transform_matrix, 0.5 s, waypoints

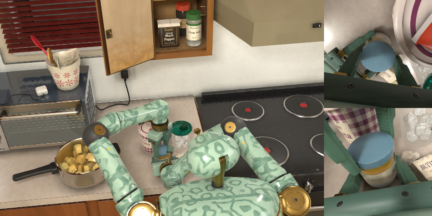R 517 152 23, 92 11 -38, 12 -99 0, 60. L 516 151 73, 0 -1 -100, 78 -63 1, 61. Camera -713 206 1175, 81 -4 -59, -8 -100 -4
right matrix: 0.375 0.122 0.919 0.517 0.048 -0.993 0.112 0.152 0.926 0.002 -0.378 0.023; gripper: 0.060
left matrix: 0.629 0.777 -0.001 0.516 0.777 -0.629 -0.009 0.151 -0.008 0.005 -1.000 0.073; gripper: 0.061

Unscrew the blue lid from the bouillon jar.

right matrix: 0.378 0.121 0.918 0.517 0.045 -0.993 0.112 0.151 0.925 -0.001 -0.381 0.022; gripper: 0.051
left matrix: 0.472 0.882 -0.002 0.516 0.882 -0.472 -0.003 0.152 -0.004 0.000 -1.000 0.074; gripper: 0.051
